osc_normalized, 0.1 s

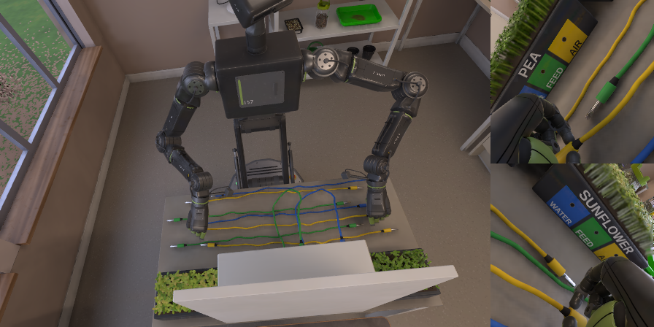R 444 -282 23, 0 -22 -97, 99 -10 3, 2, tips 18 33 107, 18 57 108, 7 43 69, -10 40 61, -20 39 55. L 458 369 16, 6 20 -98, -98 21 -2, 1, tips 17 -35 106, 19 -57 107, 7 -44 68, -10 -40 60, -21 -39 55. Base. Camera 830 -43 1035, -56 -4 -83, 7 99 -10

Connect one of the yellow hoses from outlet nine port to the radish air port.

[-0.002, 0.002, 0.004, -0.001, 0.003, 0.007, 0.99, 0.000, 0.000, 0.000, 0.000, 0.000, 0.000, 0.000, 0.000, 0.000, 0.000, 0.000, -0.009, 0.000, 0.000, 0.000, 0.000, -0.003, 0.022, 0.022, 0.004, 0.048, 1.00, 0.000, 0.000, 0.000, 0.000, 0.000, 0.000, 0.000, 0.000, 0.000, 0.000, 0.000, 0.000, 0.000, 0.000, 0.000, 0.000, 0.000, 0.000]
